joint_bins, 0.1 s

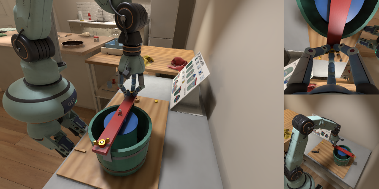R joints 20 18 102 3 53 -168, 442 -158 1017, 0 0 -100, -84 54 0, 12, tips 0 -12 146, 12 7 147, -14 7 147. Torso joints 280. Base. Camera 496 -586 1295, -3 83 -56, 100 6 4

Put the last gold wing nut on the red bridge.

129 127 129 129 127 168 0 128 128 128 128 128 128 128 128 128 128 128 128 128
